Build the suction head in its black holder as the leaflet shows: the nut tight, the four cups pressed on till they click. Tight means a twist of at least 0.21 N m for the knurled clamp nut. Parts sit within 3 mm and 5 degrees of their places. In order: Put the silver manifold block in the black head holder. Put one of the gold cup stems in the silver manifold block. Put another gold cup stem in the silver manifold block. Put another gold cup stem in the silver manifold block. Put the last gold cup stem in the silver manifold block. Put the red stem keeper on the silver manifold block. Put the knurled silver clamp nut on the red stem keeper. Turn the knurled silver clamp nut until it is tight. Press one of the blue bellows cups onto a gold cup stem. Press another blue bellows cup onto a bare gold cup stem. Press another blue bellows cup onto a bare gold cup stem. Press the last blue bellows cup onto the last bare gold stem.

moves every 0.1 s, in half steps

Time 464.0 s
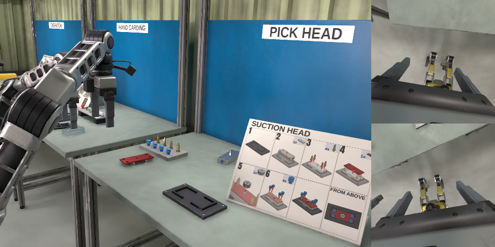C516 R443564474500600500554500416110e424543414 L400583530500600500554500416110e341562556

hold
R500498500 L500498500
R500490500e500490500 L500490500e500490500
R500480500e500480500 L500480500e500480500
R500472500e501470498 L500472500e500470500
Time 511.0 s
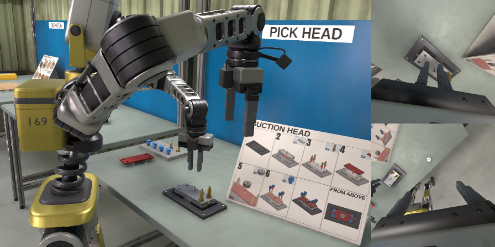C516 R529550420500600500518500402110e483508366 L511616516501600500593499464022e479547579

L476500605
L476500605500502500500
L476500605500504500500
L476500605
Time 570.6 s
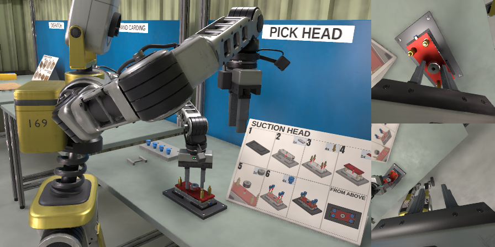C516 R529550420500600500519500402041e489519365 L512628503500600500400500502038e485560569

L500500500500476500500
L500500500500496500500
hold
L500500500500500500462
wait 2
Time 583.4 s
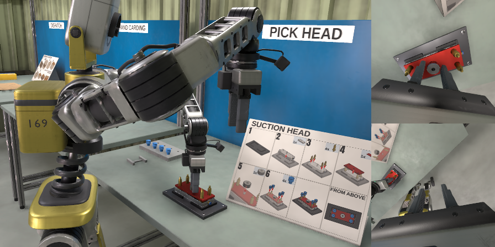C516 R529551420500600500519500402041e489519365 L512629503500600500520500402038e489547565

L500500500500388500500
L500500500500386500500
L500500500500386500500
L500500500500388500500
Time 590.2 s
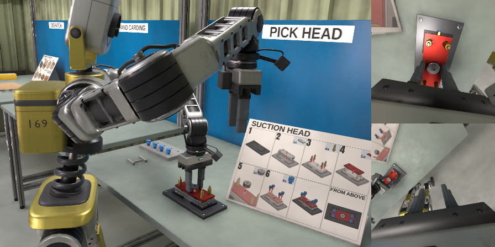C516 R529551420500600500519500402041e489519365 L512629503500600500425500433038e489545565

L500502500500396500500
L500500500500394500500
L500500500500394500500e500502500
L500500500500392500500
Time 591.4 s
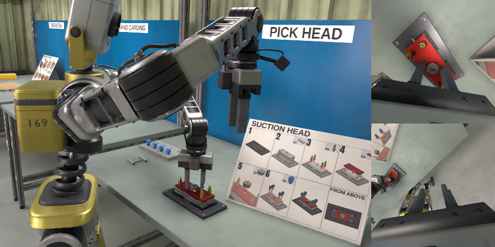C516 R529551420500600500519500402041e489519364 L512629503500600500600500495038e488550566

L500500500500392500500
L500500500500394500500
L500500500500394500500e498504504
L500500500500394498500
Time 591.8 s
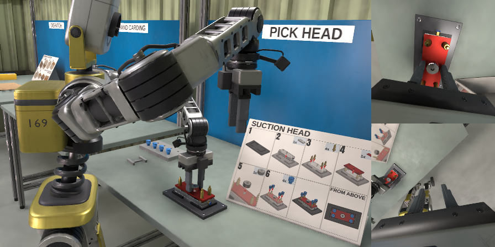C516 R529551420500600500519500402041e489519364 L512629503500600500574500567038e488552567

L500500500500394500500
L500500500500400500500
L500500500500436500500
L500500500500476500500
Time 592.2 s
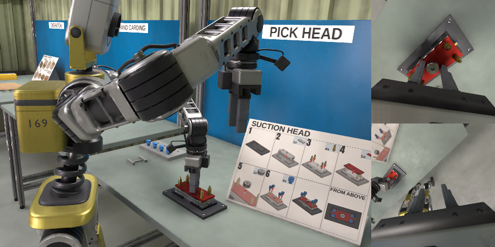C516 R529551420500600500519500402041e489519365 L512629503500600500526500597038e487554568

hold
hold
L500500498500500500462
hold
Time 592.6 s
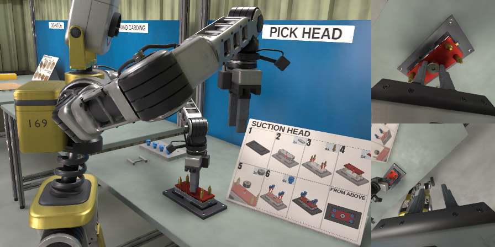C516 R529551420500600500519500402041e489519365 L511629502500600500525500597029e487554568

hold
L500500502
L500500502500524500500
L500500502500566500500
L500500502500596500500
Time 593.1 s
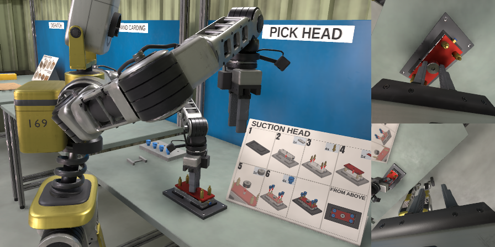C516 R529551420500600500519500402041e489519365 L511629502500600500545500589029e487554567

L500500502500606500500e504482496
L500500502500606500500
L500500502500608500500
L502500502500608500500
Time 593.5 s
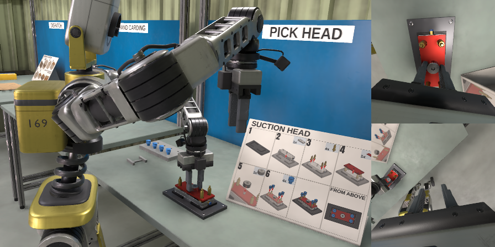C516 R529551420500600500519500402041e489519365 L511629502500600500595500532029e488551567

L502500502500606500500
L502500502500606500500
L502500502500608500500
L502500502500608498500e502484498
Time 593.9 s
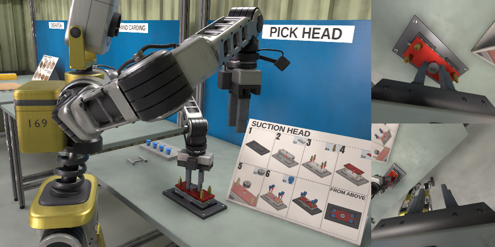C516 R529551420500600500519500402041e489519365 L511629502500600500590500456029e488550566

L502500502500606498500
L502500502500606500500
L502500502500608500500
L498500500500468500500
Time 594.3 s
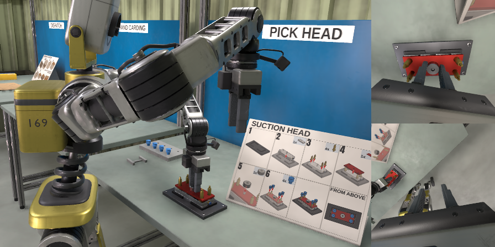C516 R529551420500600500519500402041e489519364 L512629503500600499533500406028e489547566

hold
hold
hold
hold
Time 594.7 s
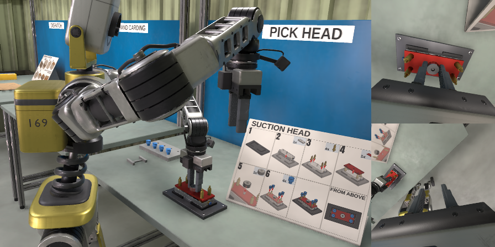C516 R529551420500600500519500402041e489519364 L512629503500600500563500422028e488548566

L498500500500538500500
L498500500500578500500
L498500500500596500500
L498500500500594500500e505488492
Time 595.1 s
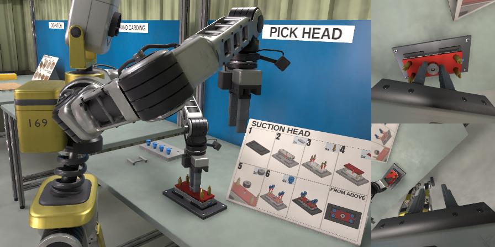C516 R529551420500600500519500402041e489519364 L512629502500600500524500403028e489548566

L498500500500572500500
L500500500500486500500
hold
hold
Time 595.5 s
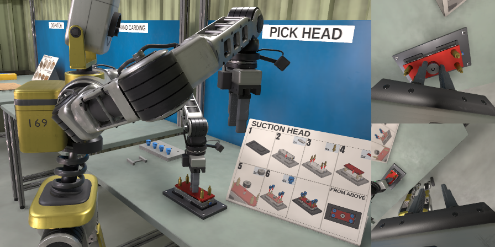C516 R529551420500600500519500402041e489519365 L511629502500600500513500401029e489547565

hold
hold
L500500500500524500500
L500500500500552500500
L500500500500568500500
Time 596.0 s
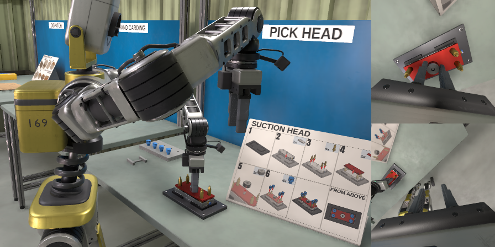C516 R529551420500600500519500402041e489519365 L512629502500600500497500400029e489547565

L500500500500568500500
L500500500500544500500
hold
L500500502500504500500
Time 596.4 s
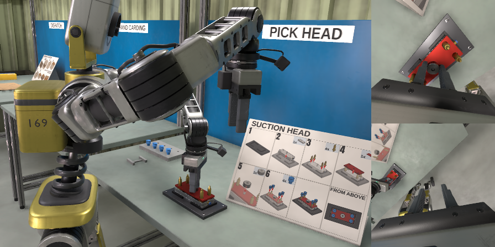C516 R529551420500600500519500402041e489519364 L512629502500600500466500406029e489546565

hold
hold
L500500502500520500500
L500500502500536500500
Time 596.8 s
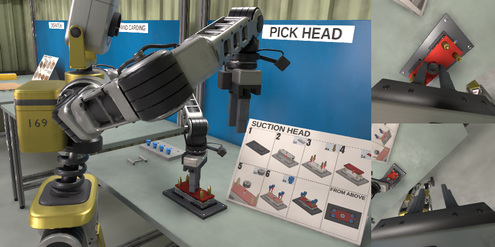C516 R529551420500600500519500402041e489519364 L511629502500600500460500408029e489546565

L500500502500528500500
hold
hold
L502500500500522498500
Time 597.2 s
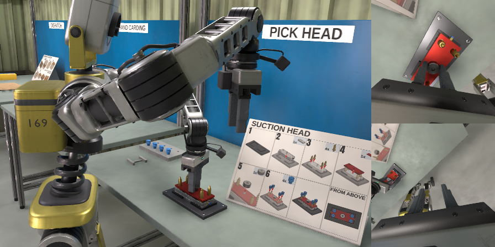C516 R529551420500600500519500402041e489519364 L511629502500600500450499413028e489546565

L502500500500538498500
L500500502500530500500
hold
L500500502500504500500
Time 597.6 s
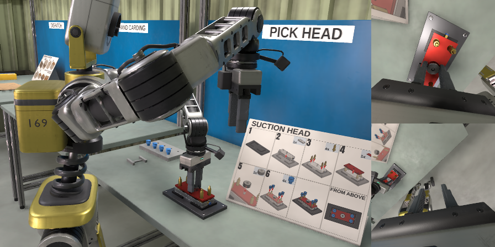C516 R529551420500600500519500402041e489519364 L511629502500600499436500423029e489546565

hold
L500500502500502500514
L500500502500502500511
hold
